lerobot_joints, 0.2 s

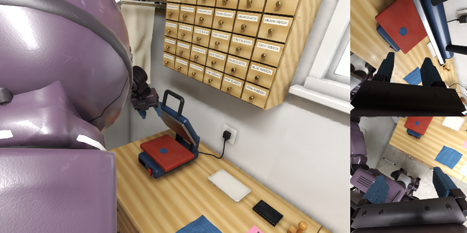R joints 35 131 58 109 -34 84 -148, 391 -174 1415, 41 44 -80, 60 -79 -12, 94. L joints 113 58 -58 108 -102 96 -60, 700 88 1117, 43 -3 -90, 65 -68 33, 56. Torso joints 130. Camera 245 -548 1529, 60 65 -47, 76 -64 9
{"right_j1.pos": 34.7, "right_j2.pos": 130.7, "right_j3.pos": 58.4, "right_j4.pos": 109.1, "right_j5.pos": -33.7, "right_j6.pos": 84.2, "right_j7.pos": -148.4, "right_grip.pos": 100, "left_j1.pos": 113.1, "left_j2.pos": 58.1, "left_j3.pos": -57.7, "left_j4.pos": 107.6, "left_j5.pos": -102.4, "left_j6.pos": 96.3, "left_j7.pos": -60.2, "left_grip.pos": 60, "t1.pos": 129.7}

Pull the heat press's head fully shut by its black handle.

{"right_j1.pos": 34.7, "right_j2.pos": 130.7, "right_j3.pos": 58.3, "right_j4.pos": 109.1, "right_j5.pos": -33.7, "right_j6.pos": 84.2, "right_j7.pos": -148.4, "right_grip.pos": 100, "left_j1.pos": 116.1, "left_j2.pos": 57.2, "left_j3.pos": -56.1, "left_j4.pos": 104.1, "left_j5.pos": -99.9, "left_j6.pos": 99.6, "left_j7.pos": -53.1, "left_grip.pos": 60, "t1.pos": 129.7}
